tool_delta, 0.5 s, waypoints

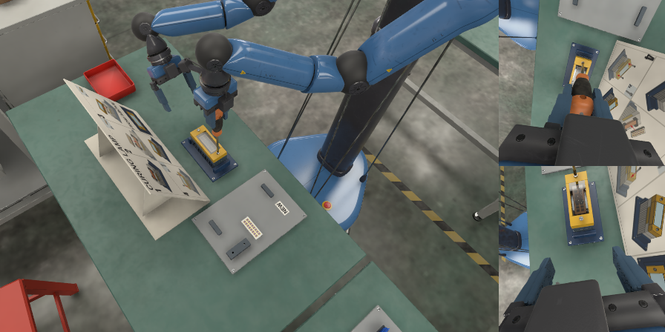R -163 872 703, 37 82 -44, -76 1 -65, 92. L -44 749 548, 0 100 1, -73 1 -69, 31. Base. Camera 1824, 5 88 48, 100 -5 0

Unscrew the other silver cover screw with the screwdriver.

R500500500 L500500496500500500470 B500500500
